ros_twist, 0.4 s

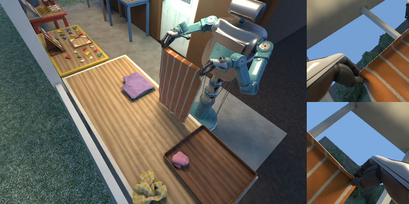R 605 -178 1372, 71 13 -69, 68 11 72, 0, tips 15 37 125, 22 52 126, 3 51 125. L 604 163 1371, 68 -22 -70, -67 21 -72, 0, tips 12 -39 125, 22 -48 125, 9 -50 127. Base. Camera 1283 555 1970, -41 -49 -77, -80 60 4

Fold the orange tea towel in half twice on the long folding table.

right_twist: {linear: {x: 0.002, y: -0.001, z: 0.066}, angular: {x: 0.00, y: 0.00, z: 0.00}}
right_gripper: {position: 0.000}
right_thumb: {thumb_x: 0.000, thumb_y: 0.000, thumb_z: 0.000}
right_index: {index_x: 0.000, index_y: 0.000, index_z: 0.000}
right_middle: {middle_x: 0.000, middle_y: 0.000, middle_z: 0.000}
left_twist: {linear: {x: 0.002, y: -0.001, z: 0.068}, angular: {x: 0.00, y: 0.00, z: 0.00}}
left_gripper: {position: 0.000}
left_thumb: {thumb_x: 0.000, thumb_y: 0.000, thumb_z: 0.000}
left_index: {index_x: 0.000, index_y: 0.000, index_z: 0.000}
left_middle: {middle_x: 0.000, middle_y: 0.000, middle_z: 0.000}
cmd_vel: {linear: {x: 0.000, y: 0.000}, angular: {z: 0.000}}
